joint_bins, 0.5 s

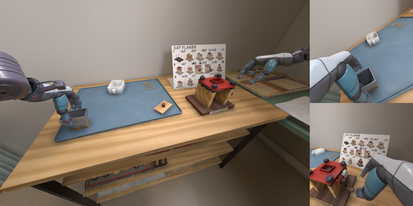R joints 116 81 -68 80 124 -67 -6, 735 -567 152, -7 53 -84, 98 19 5, 26, tips 21 26 153, 22 90 155, 9 54 93. L joints 119 75 -72 135 61 -87 70, 622 307 86, 0 0 -100, -98 -20 0, 91, tips 22 -2 153, 30 -112 154, 6 -114 154. Torso joints 279. Camera 264 -9 400, 78 -8 -62, -11 -99 0

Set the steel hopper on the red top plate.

128 128 128 128 128 128 128 55 128 128 128 128 128 128 128 128 128 127 129 128 128 128 130 126 171 128 126 128 128 131 128 128 131 128 128
